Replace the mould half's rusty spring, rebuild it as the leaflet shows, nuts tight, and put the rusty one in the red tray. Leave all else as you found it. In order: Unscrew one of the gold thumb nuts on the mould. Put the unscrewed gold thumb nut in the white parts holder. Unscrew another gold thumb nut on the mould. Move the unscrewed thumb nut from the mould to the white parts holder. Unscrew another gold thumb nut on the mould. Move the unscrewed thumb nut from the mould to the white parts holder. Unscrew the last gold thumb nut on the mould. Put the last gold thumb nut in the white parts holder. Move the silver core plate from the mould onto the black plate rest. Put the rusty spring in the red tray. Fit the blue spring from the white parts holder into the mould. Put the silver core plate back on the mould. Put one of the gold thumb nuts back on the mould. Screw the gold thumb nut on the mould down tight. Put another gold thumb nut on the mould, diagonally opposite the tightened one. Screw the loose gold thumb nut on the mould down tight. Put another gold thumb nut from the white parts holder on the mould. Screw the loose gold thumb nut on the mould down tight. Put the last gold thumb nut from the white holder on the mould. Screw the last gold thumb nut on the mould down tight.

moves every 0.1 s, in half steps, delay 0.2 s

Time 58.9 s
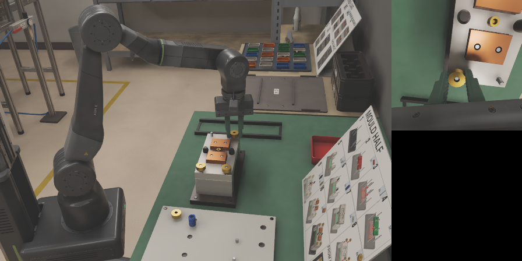C532 R519669505500600500401500486025e434574493

R497498500500380500500
R497498500500380500500
R497498500500382500500
R497498500500382500500
R497498500500382500500
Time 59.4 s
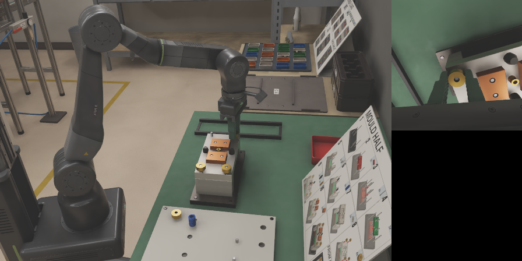C532 R519669505500600500469500405025e434574493

R497498500499380498500
R497498500499380498500
R497498500500382500500
R497498500498382501500
R497498500499380498500
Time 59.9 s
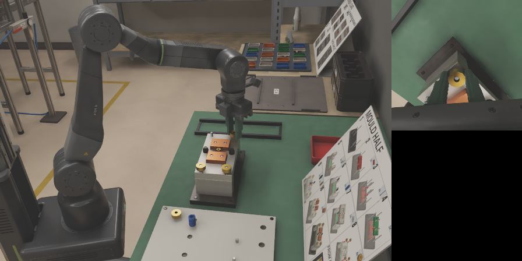C532 R519669505500600500572500431025e433574493

R497498500500380500500
R499498498500382500500
R499498498499382498500
R499498498499380498500
R497498500500380500500
